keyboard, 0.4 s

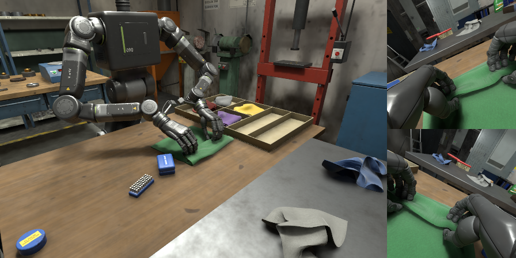R -17 446 789, 43 90 -4, 67 -34 -66, 22, tips 15 29 124, 21 65 126, 4 66 125, -13 65 122, -28 67 109. L 68 448 874, 4 90 -43, -67 34 66, 17, tips 16 -34 123, 21 -65 125, 4 -65 125, -13 -64 122, -28 -66 109. Base. Camera 1272, -1 42 91, 100 2 0

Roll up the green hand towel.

R> d2 s3 x10 thumb 0 4 0 index 0 -5 0 middle 0 -7 0 ring 0 -5 0 little 0 -6 0 L> d1 s1 x17 thumb 2 -15 -6 index -1 9 -3 middle 0 6 -1 ring 0 3 0 little 0 3 0
